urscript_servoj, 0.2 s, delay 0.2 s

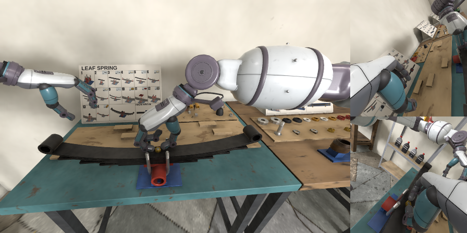R joints 137 44 -92 118 119 -54 -31, 576 26 98, -1 7 -100, -16 98 7, 6, tips 24 39 133, 27 77 136, 8 54 93. L joints -23 105 70 110 116 -46 -20, 719 298 171, 17 -20 -97, -63 73 -26, 57, tips 21 -19 153, 30 -97 155, 6 -96 155. Torso joints 275. Base. Head -4 31. Camera 269 -6 397, 85 -6 -52, -7 -100 0
servoj([2.3852, 0.7603, -1.6033, 2.0603, 2.0756, -0.9499, -0.5471]) # right
rq_move(242) # right
set_thumb([0.024, 0.039, 0.133]) # right
set_index([0.027, 0.077, 0.136]) # right
set_middle([0.008, 0.054, 0.093]) # right
servoj([-0.4098, 1.8412, 1.2239, 1.9275, 2.0281, -0.7982, -0.3482]) # left
rq_move(133) # left
set_thumb([0.021, -0.019, 0.153]) # left
set_index([0.030, -0.097, 0.155]) # left
set_middle([0.006, -0.096, 0.155]) # left
set_torso([0.275])
set_base([0.000, 0.000, 0.0000])
set_head([-0.0695, 0.5418])

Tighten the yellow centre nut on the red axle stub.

servoj([2.3536, 0.7385, -1.5717, 2.0250, 2.1280, -1.0122, -0.6645]) # right
rq_move(241) # right
set_index([0.027, 0.076, 0.135]) # right
servoj([-0.4118, 1.8408, 1.2226, 1.9283, 2.0277, -0.7963, -0.3488]) # left
rq_move(134) # left
